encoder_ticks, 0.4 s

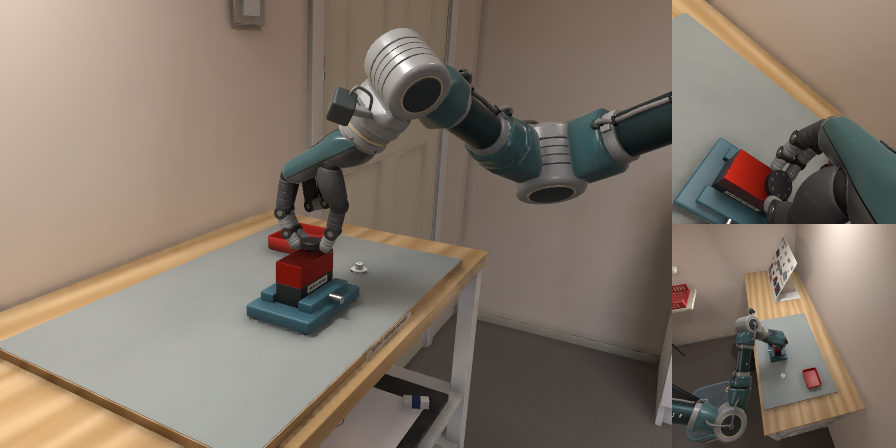R joints 57 22 -57 107 28 -100 62, 559 3 96, -1 0 -100, 100 -5 -1, 22, tips 15 29 124, 24 65 125, 5 66 125, -9 40 60, -21 40 55. Torso joints 631. Base. Camera 240 559 318, 44 -85 -30, -88 -47 2
2699,2297,1399,3266,2372,906,2752,22,15,29,124,24,65,125,5,66,125,-9,40,60,-21,40,55,631,0,0,2048

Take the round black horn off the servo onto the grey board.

2701,2296,1400,3267,2373,902,2752,7,17,51,117,22,54,122,5,55,121,-10,41,56,-21,41,51,631,0,0,2048
